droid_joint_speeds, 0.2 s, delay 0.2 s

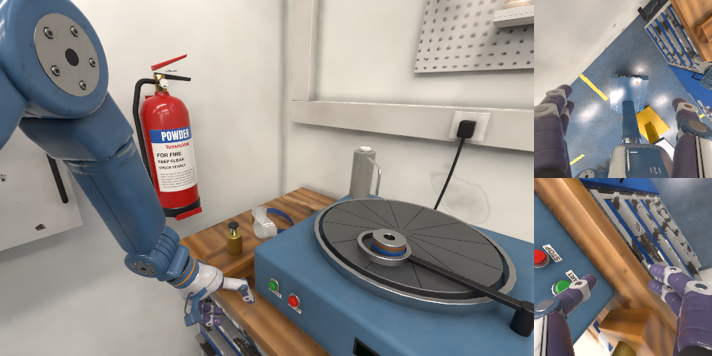R joints 122 3 102 -88 -31 -17, 574 -358 906, 24 -50 -83, -5 85 -53, 68, tips 0 -43 145, 12 42 146, -12 42 146. L joints 163 -15 71 14 -91 95, 533 109 1338, 0 0 -100, 1 -100 0, 126, tips 0 75 145, 12 -74 147, -12 -74 147. Torso joints 789. Camera 170 -451 1367, 93 3 -35, 3 -100 -1

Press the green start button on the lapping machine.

[-0.01, 0.05, -0.06, 0.02, -0.01, -0.08, 0.00, 0.000, -0.038, 0.007, 0.000, 0.051, 0.001, 0.000, 0.047, 0.001, 0.00, 0.00, 0.01, 0.00, 0.00, 0.00, 0.00, 0.000, 0.000, 0.000, 0.000, 0.000, 0.000, 0.000, 0.000, 0.000, 0.000]
